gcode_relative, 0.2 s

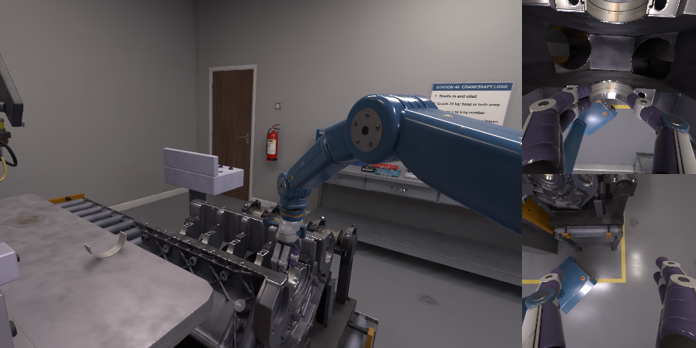R 536 -233 568, 32 30 -90, 73 -68 3, 126, tips 0 -75 146, 12 74 147, -12 74 147. L 673 323 320, 0 0 -100, 70 -71 0, 49, tips 0 34 145, 12 -32 146, -12 -33 146. Camera 62 549 730, 95 -22 -23, -21 -98 5

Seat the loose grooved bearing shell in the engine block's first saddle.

T2 G91 G1 X0.3 Y0.0 Z15.3 A0.0 B0.0 C0.0 S55.2
T2 M100 (index) 0.0 -1.6 -0.1
